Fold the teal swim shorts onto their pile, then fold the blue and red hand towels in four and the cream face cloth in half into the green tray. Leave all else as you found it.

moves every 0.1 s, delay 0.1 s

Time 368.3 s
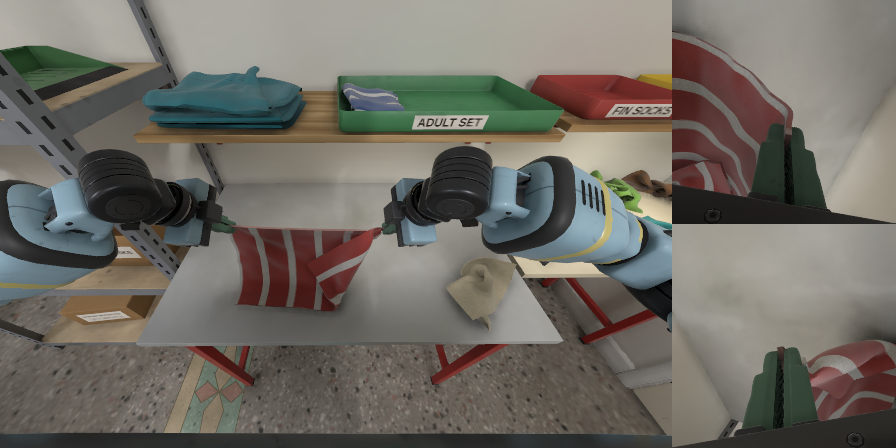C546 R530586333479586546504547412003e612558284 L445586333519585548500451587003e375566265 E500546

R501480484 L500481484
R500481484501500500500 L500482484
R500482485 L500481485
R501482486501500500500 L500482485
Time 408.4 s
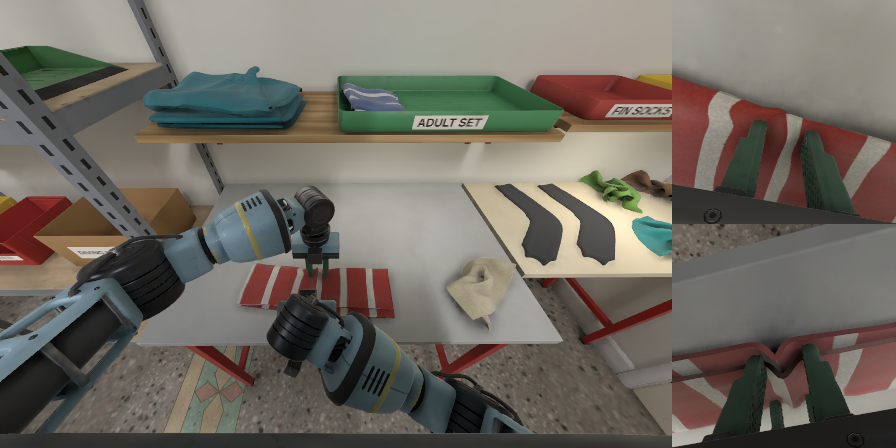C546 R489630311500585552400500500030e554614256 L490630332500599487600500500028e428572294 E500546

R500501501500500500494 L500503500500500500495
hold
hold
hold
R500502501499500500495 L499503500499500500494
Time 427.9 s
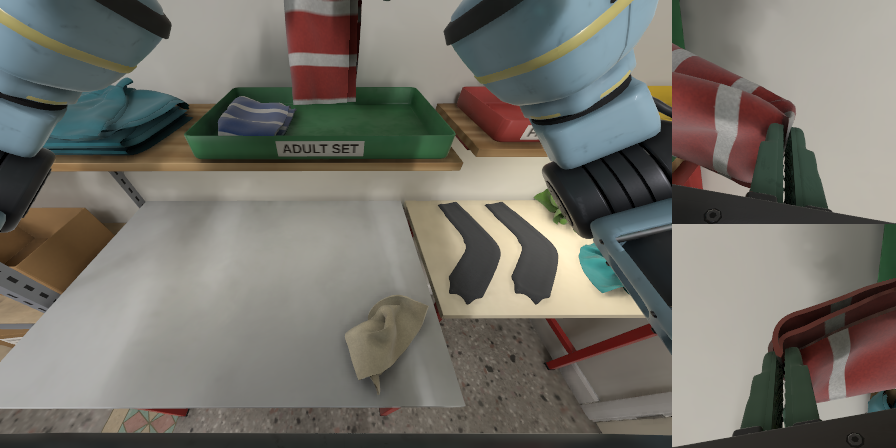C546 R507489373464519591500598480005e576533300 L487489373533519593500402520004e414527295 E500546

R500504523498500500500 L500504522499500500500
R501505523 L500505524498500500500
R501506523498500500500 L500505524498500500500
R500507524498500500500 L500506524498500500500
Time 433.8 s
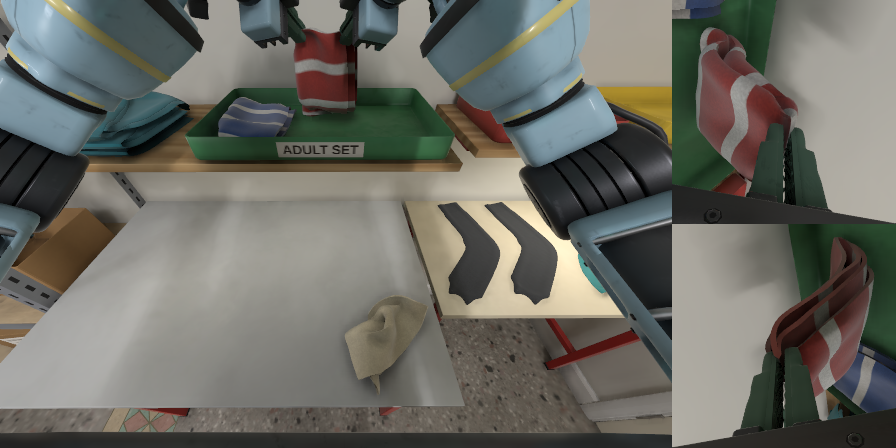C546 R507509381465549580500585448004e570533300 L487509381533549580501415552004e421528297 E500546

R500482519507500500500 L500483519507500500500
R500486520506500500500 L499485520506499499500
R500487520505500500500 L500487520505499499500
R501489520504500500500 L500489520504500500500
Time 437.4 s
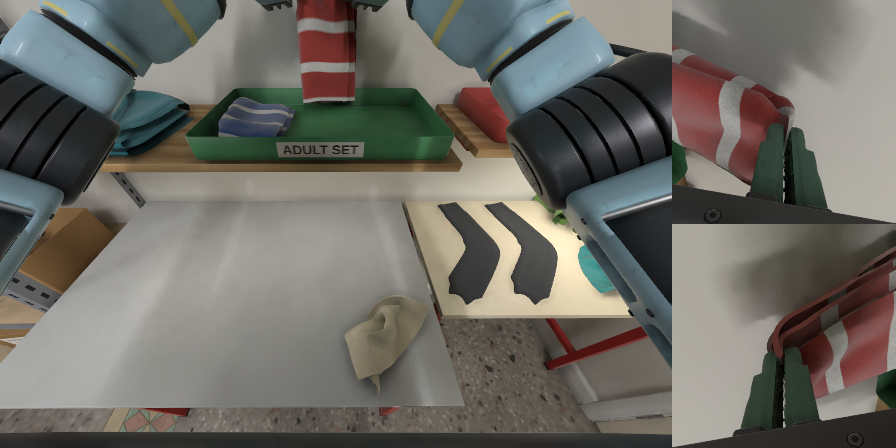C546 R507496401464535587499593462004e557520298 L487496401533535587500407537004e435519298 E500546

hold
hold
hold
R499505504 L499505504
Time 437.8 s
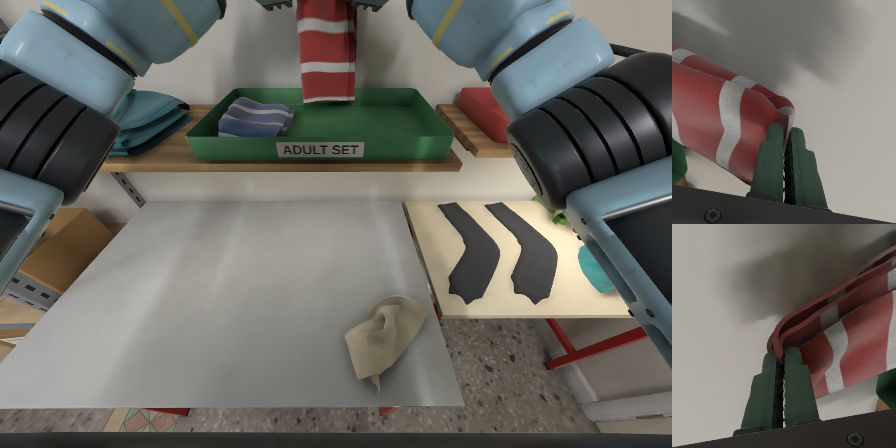C546 R507496401464535587499593462004e557520298 L487496401533535587500407537004e435519298 E500546

R498511506 L499510506
R498512504 L499511505499500500500
R500509500499500500500 L499509500
R501506492497500500500 L500506491497500500500
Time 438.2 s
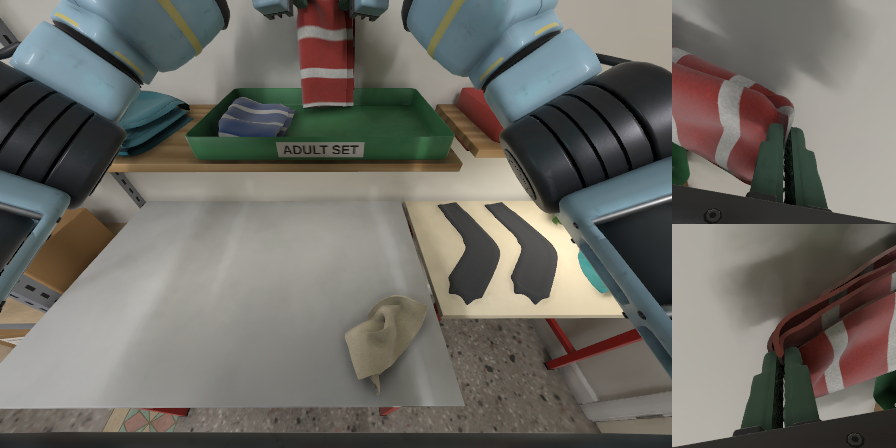C546 R506500402464535586500593462004e557522298 L486500403533536587500408538004e436521298 E500546

R500505485496500500500 L500505485496500500500
R500505481495500500500 L500504481495500500500
R500505480495500500500 L499506480495500500500
R500506480495500500500 L500506480495500500500
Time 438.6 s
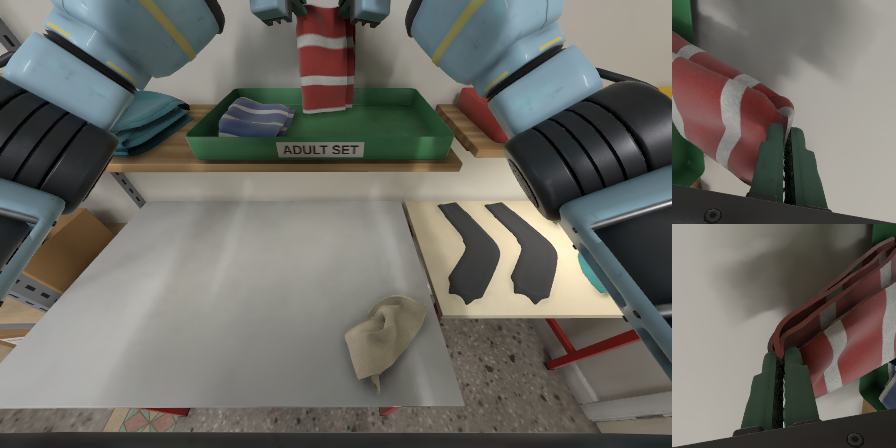C546 R507502397464540584500590457004e561526299 L486502397533541585500410543004e431523298 E500546

R500507481494500500500 L500507481494500500500
R500508482494500500500 L501508481494501500500
R500509482494500500500 L500509481494500500500
R500510481494500500500 L500510482494500500500e490501499
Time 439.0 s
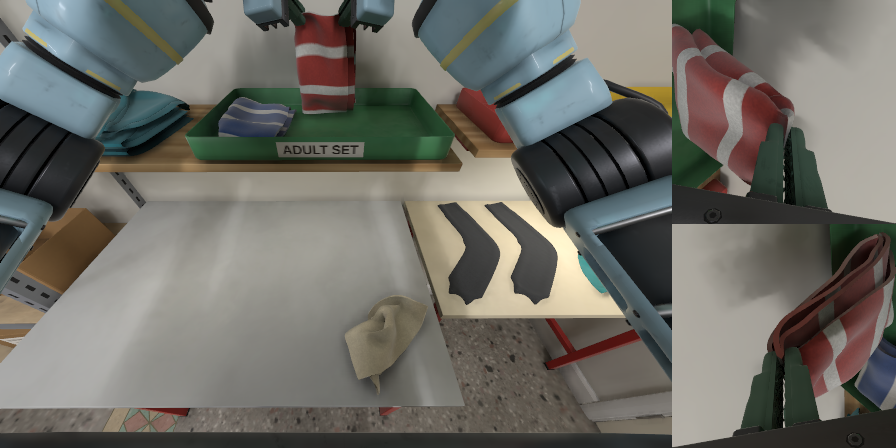C546 R507505388464547581500587450004e565529300 L486505389533547582500413550004e426525298 E500546

R500510481494500500500 L500510482494500500500
R500512482494500500500 L500511481495500500500
R500512482495500500500e510506500 L500512481495500500500
R500515483495500500500 L500515483495500500500
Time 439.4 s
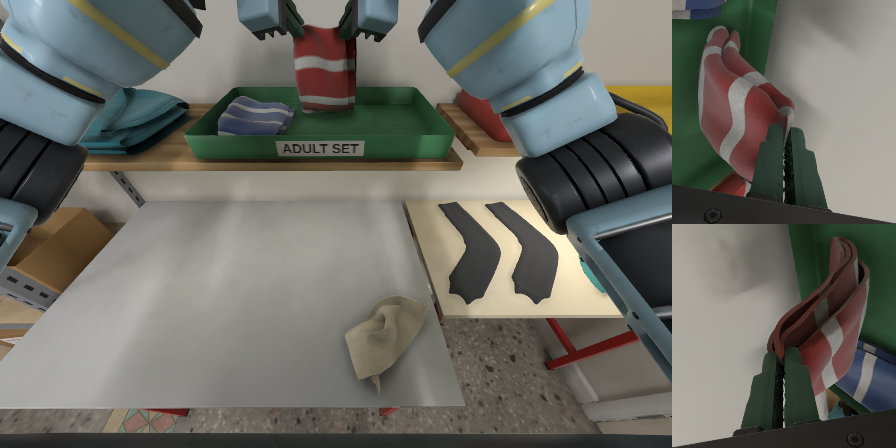C546 R507509380464553577500582443004e568532300 L486509380533553578500417556004e421527297 E500546

R500516483495500500500 L500516484495500500500
R499517484495500500500 L500516485495501500500
R500516485495500500500 L500516485495501500500
R500516486495500500500 L500517485495500500500
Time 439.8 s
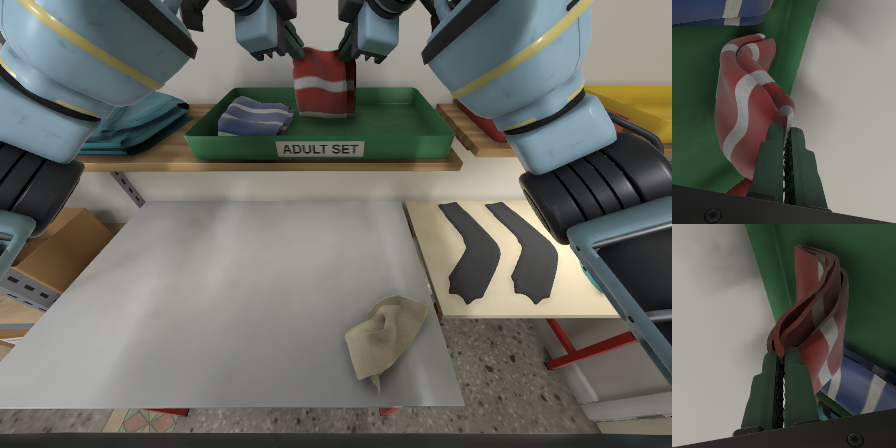C546 R506516373465558574499578438004e572537300 L486516373533559574500421562003e417530297 E500546

R500517487495500500500 L500517486495500500500
R500517488495500500500 L500518488495500500500
R500518488495500500500 L500518488495500500500
R500517489495500500500 L501518489495500500500
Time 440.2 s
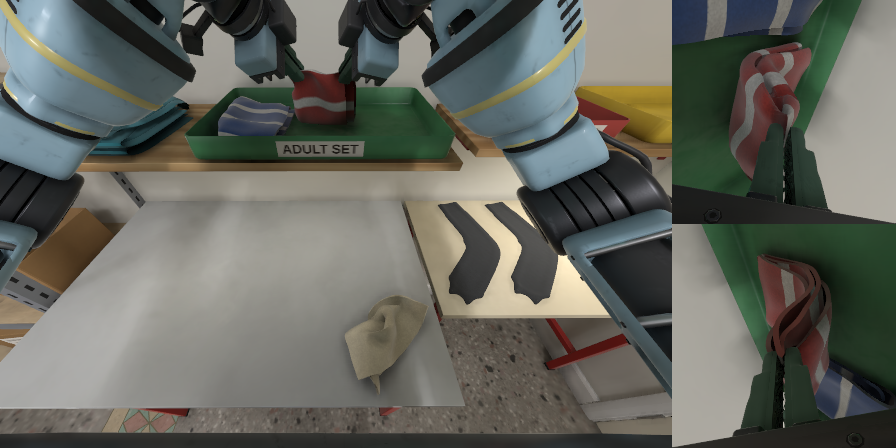C546 R506523367465563569499574433004e574541300 L486523367533563570500426567003e414535297 E500546

R500517489495500500500 L500517490495500500500
R500517490496499500500 L500517490495500500500
R500517491496499500500 L500516491495500500500
R500516492495500500500 L500515492496500500500
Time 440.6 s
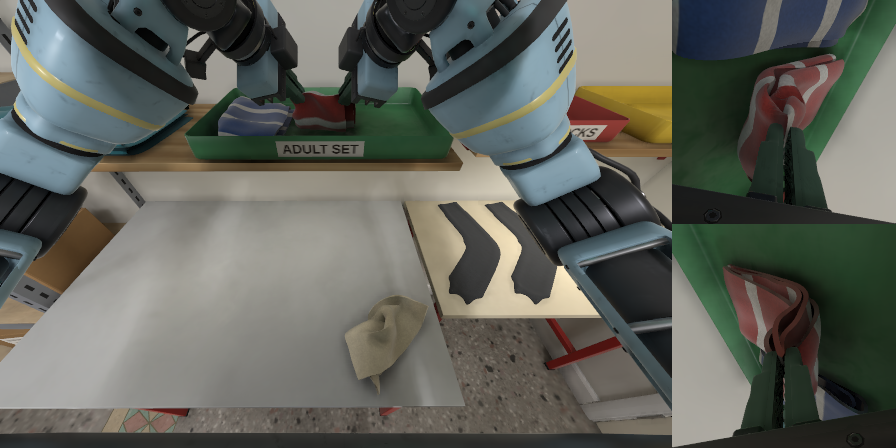C546 R506531362464567565499570428004e576546300 L486531362533568566500430572003e413539296 E500546

R500515492495500500500 L500515492496500500500
R500514493495500500500 L500515493495500500500
R500514494496500500500 L500514494495500500500
R500514495496500500500 L500514494496500500500
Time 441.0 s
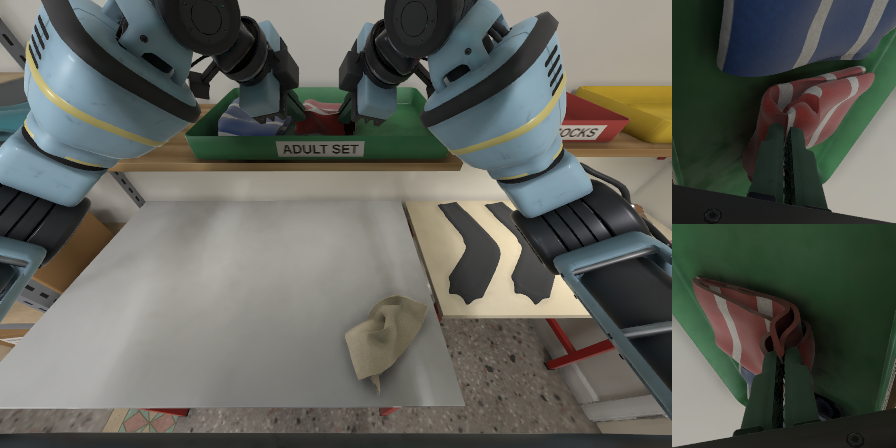C546 R506537359464571561500565424004e577550299 L486537359533572562500435576003e411542296 E500546

R500512495496500500500 L500512495496500501500
R500507497 L500507497
hold
R500501500499500499500
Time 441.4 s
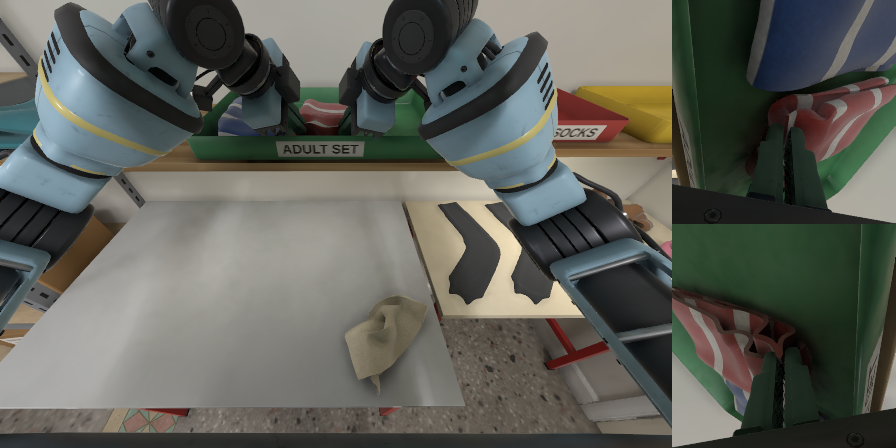C546 R506542357464573558499562421004e577553299 L486542357532574558500438579003e411544296 E500546

hold
hold
R500500498497500500500 L500501498496500500500
R500500495494500500500 L500501495493501500500
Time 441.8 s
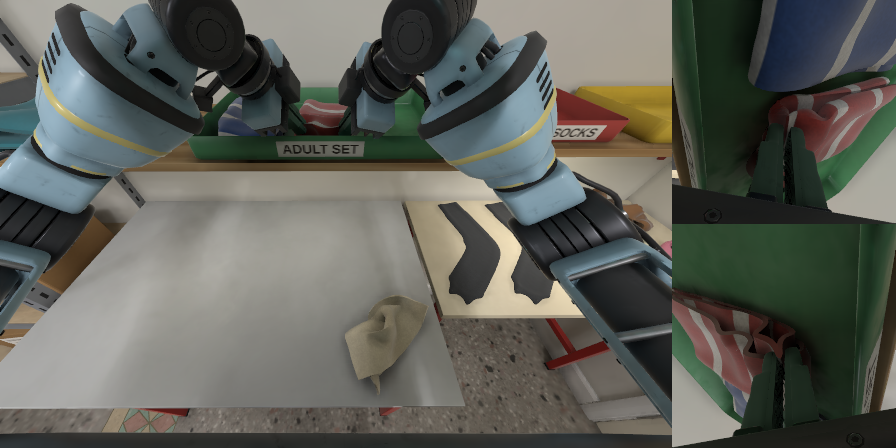C546 R506542357465574558500562421004e577553299 L486542357532574559500438579003e411544296 E500546

R499499493492500500500 L500500494492501500500
R499499494493500500500 L500500494493500500500
R500500496495500500500 L501500496495500500500
hold
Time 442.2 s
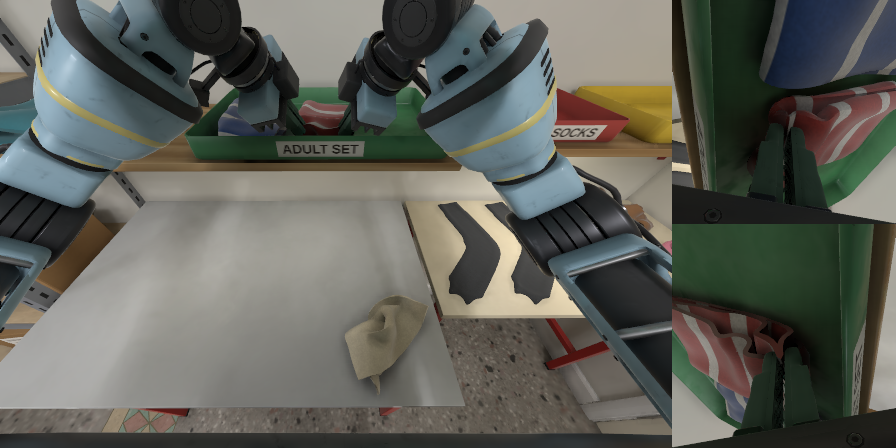C546 R506542354464578551500554416004e575551300 L486542355533579551501445584003e412542296 E500546

R500500500 L500501500
hold
R500500500500500500514 L500501500500500500514
R500500500500500500504 L500501500500500500504
R500500501500500500505 L500500501499500500503
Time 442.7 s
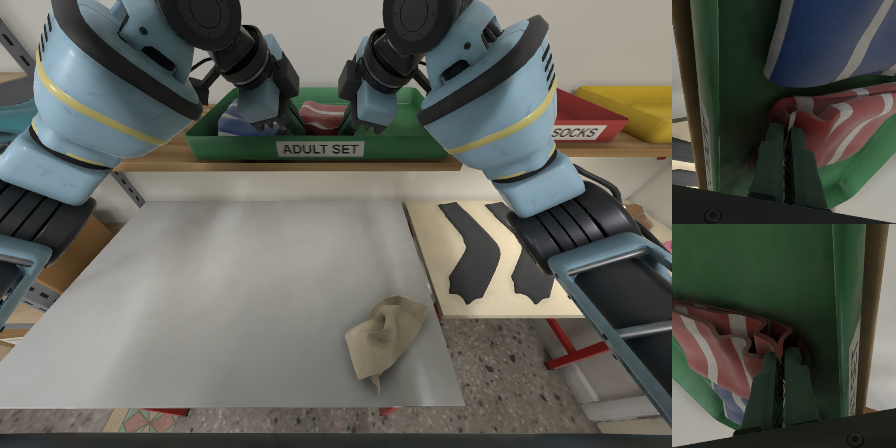C546 R506542354464579550500553415007e575550300 L486542354533580550501447585009e413542296 E500546

hold
hold
hold
R500499500500500500506 L500499500500500500506
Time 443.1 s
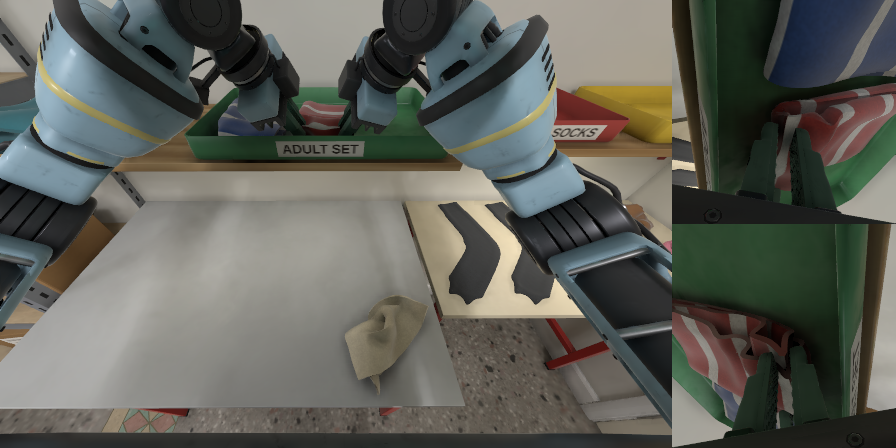C546 R506542354464579550500553415012e575550300 L486542354533581549501447585012e413542296 E500546

hold
hold
L500500501
hold
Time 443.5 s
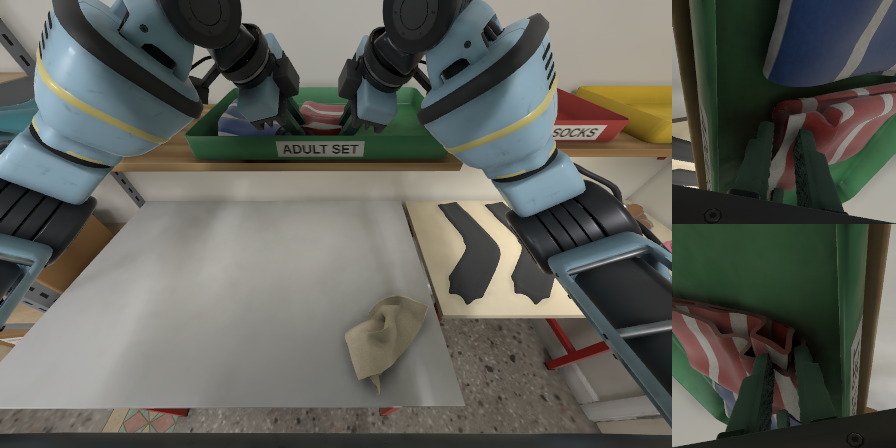C546 R506541354464579550500553415018e575550300 L486541354533581549501447585018e413542296 E500546

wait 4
L499500500
hold
hold
hold
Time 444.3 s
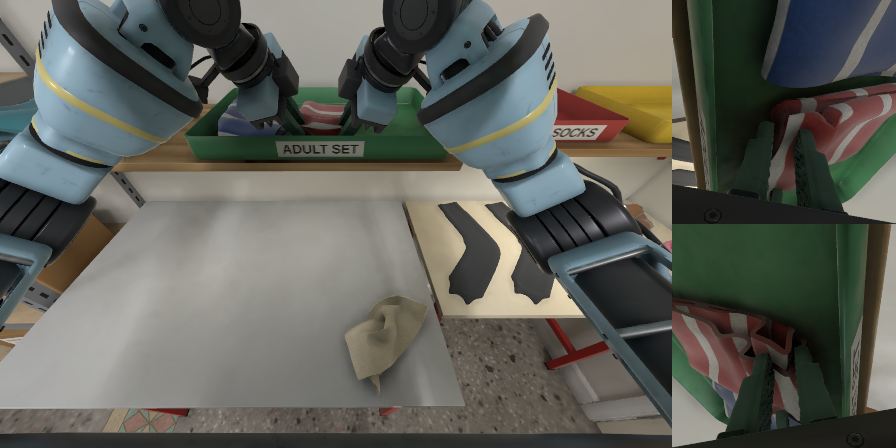C546 R506541354464579550500553415018e575550300 L486541354533581549501447585018e413542296 E500546

R502494498 L499494497
R504489495 L497489494
R505485492e508487500 L495485491
R507485491e513482499 L493485491e493490498
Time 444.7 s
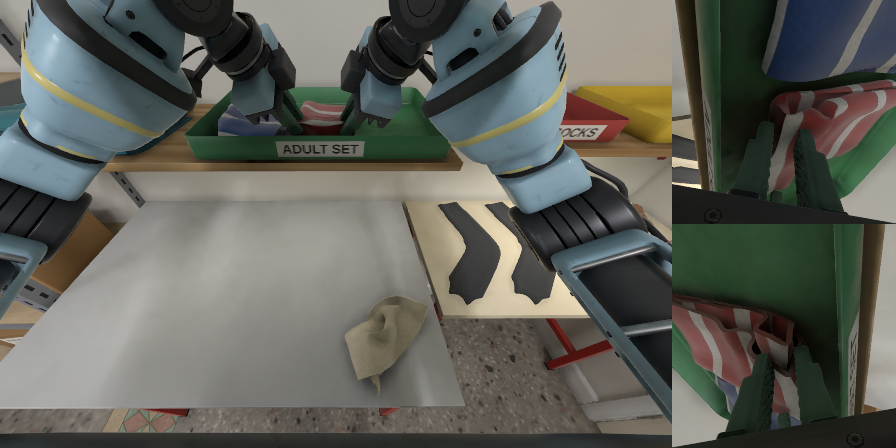C546 R507538353464579550500553415018e575549300 L485538353533581549501447585018e412540296 E500546

R509484491e516482498 L492484491
R510485491e515481498 L491484491
R511486492e515485497 L489486492
R512487493e513487497 L488487492
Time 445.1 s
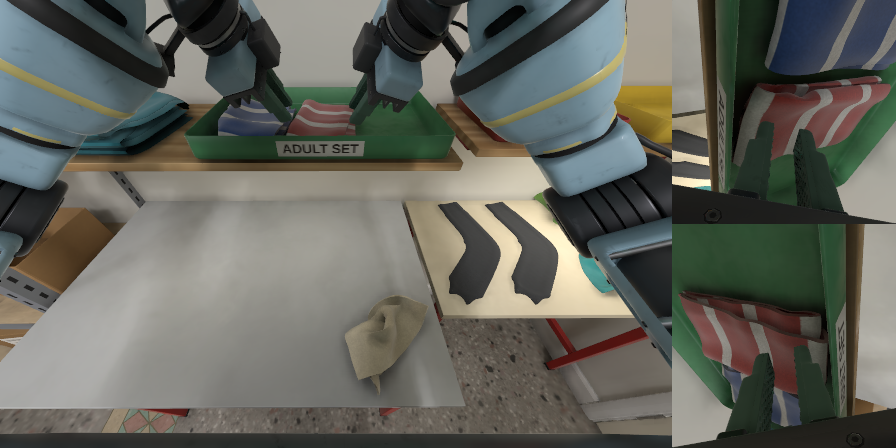C546 R511531349464579550500553415018e581541299 L481531349532581550501447585018e410536295 E500546

R512488493e514486496 L488488493
R511491494e513490496 L490491494
R507495497 L494495497
hold
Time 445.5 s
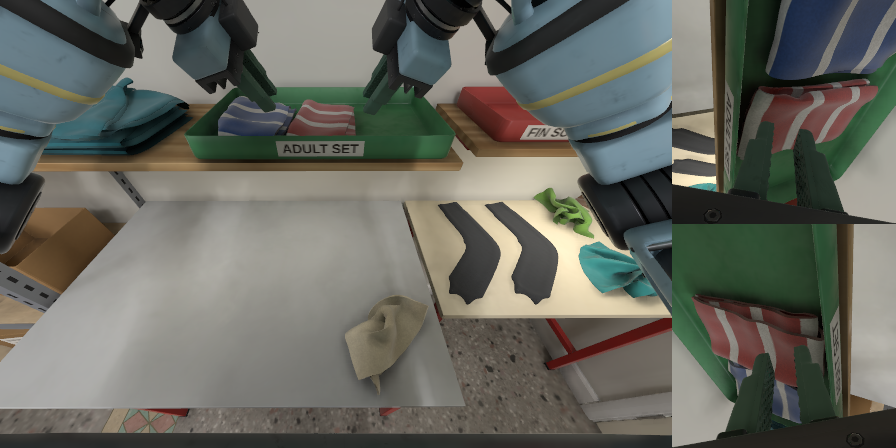C546 R516527346464579550499553415018e587536298 L476527346532580550501447585018e407534294 E500546

hold
B499500500
B492497500
B480490500
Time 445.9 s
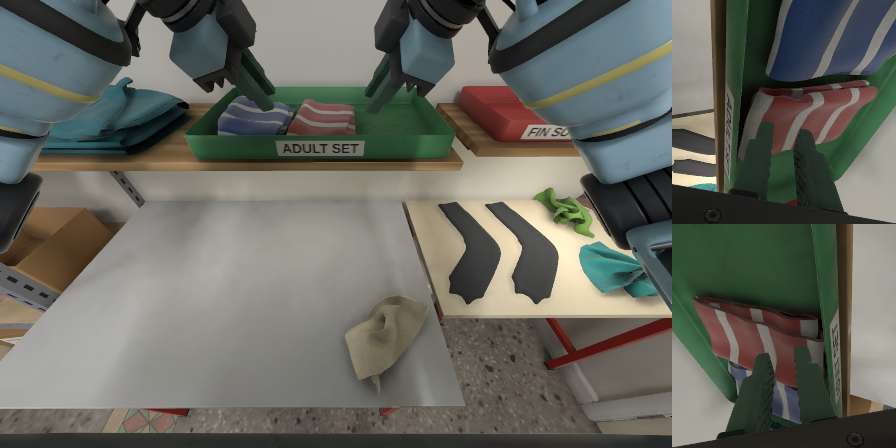C546 R516527346464579550500553415018e588535297 L476527346532581549501447585018e406534293 E500546

B466483500
L503497494501500500500 B456478499
B451476499
L500499499 B451476499
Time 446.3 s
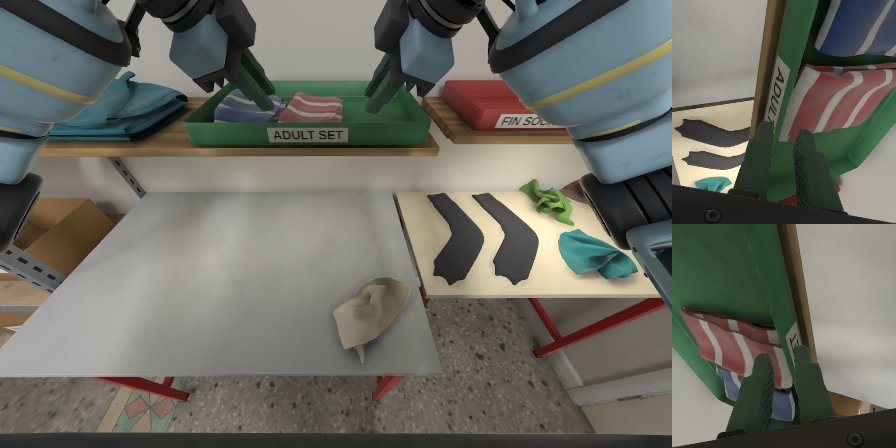C546 R516527346464579550500553415018e586535300 L476526346533580550501447585018e405534296 E500546

B457479500
B467484500
B481491500
hold
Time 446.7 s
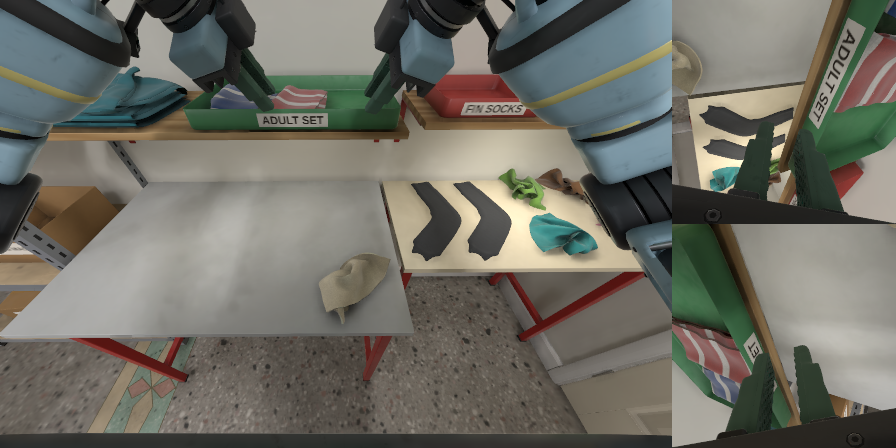C546 R516526346464579550500553415018e587536300 L476526346532580550501447585018e405534296 E500546

hold
hold
hold
hold
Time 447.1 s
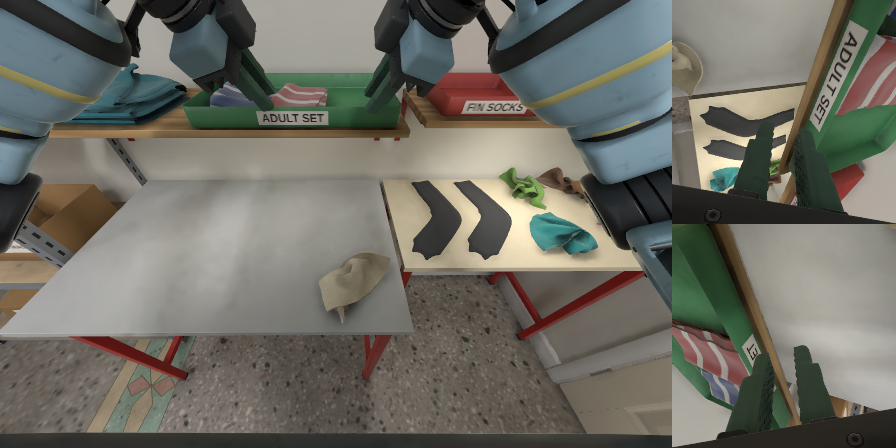C546 R516527346464579549500553415018e588535297 L476527346533580550501447585018e407534293 E500546

hold
hold
hold
hold
